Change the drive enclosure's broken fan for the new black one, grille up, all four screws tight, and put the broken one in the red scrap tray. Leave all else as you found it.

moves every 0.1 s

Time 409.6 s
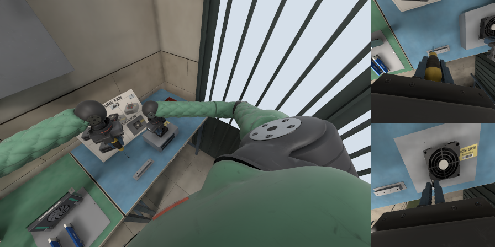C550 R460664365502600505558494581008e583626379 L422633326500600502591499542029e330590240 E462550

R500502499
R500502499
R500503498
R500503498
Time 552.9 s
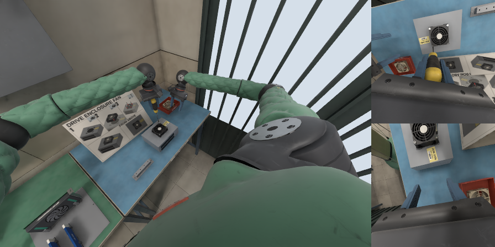C551 R484655412474590465419499558066e613599378 L455631388501600499420500440029e366575297 E462550

L500498499500448499500
L500498499500447499500
L501498500499447500500e509512503
L501499500499447500500
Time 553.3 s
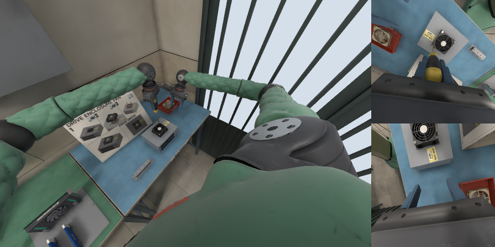C551 R484655412474590465419499558066e613600378 L456631389502600500486500401029e368579297 E462550

L501498499500447500500
L501499499500448500500e507513502
L500498500500447500500
L498498499500448499500
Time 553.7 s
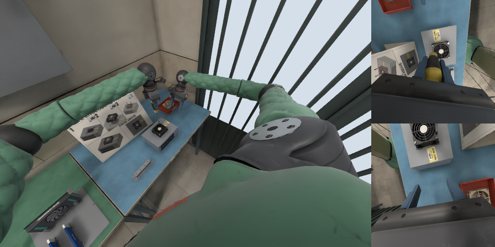C551 R484655412474590465419499558066e612600378 L456631389502600501560500420029e369584297 E462550

L498499499500448499500
L499499499500447500500e509513502
L499498500499447500500
L499498499500447500500
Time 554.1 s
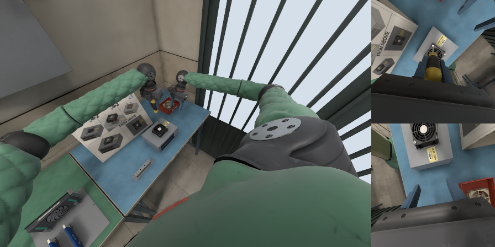C551 R484655412474590465419499558066e612600378 L455631390501600502599499486029e371590296 E462550

L499499498500448500500
L498499498500448499500e509516501
L498498498500446499500
L500498498500447500500
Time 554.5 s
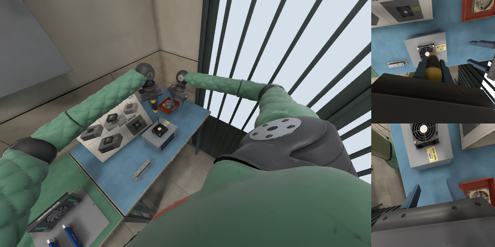C551 R484655412474590465419499558066e612600378 L455631390500600502580498560029e373597294 E462550

L500498498500447500500
L500498497500448500500e512518501
L499498497500448500500e510515501
L499498498500459500500e503499503
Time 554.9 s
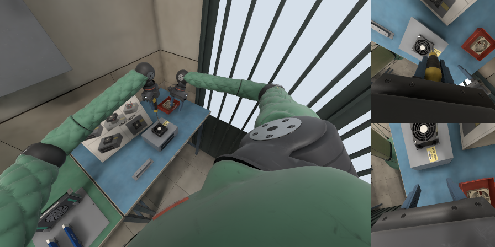C551 R484655412474590465419499558066e612599378 L454631390499600501517499599029e376605294 E462550

L499499498500469500500e496485504
L499498498500484500500e496485504
L499498498500494499500
hold
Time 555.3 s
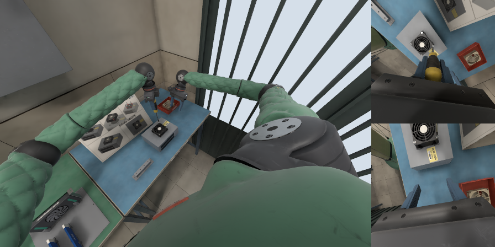C551 R484655412474590465419499558066e612599378 L454631389499600501496499600029e374601294 E462550

hold
hold
L500500498
L500502498
L500504498
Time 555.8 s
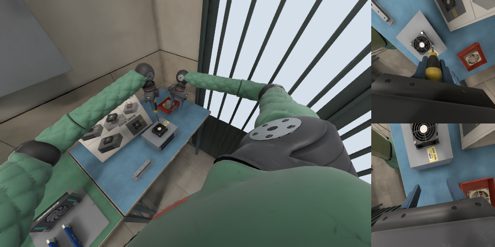C551 R484655412474590465419499558066e612599378 L454632389499600501496499600029e374601293 E462550

L500504499
L500503499
L500503498
hold
